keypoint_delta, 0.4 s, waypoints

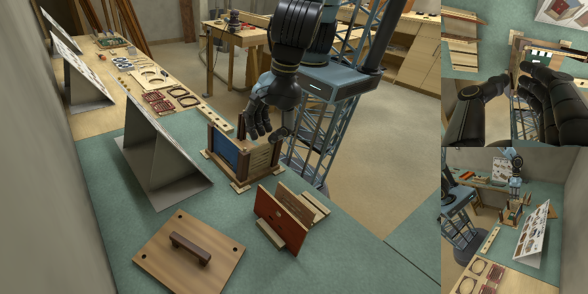R 139 368 539, -5 100 6, -65 -8 76, 15, tips 0 -21 176, 30 18 178, 0 18 178, -30 18 178. Base. Camera 554, 2 62 79, 100 -2 0

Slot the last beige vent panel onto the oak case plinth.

R519498452508501505481500482t500500500i500500500m500500500r500500500 B500500500
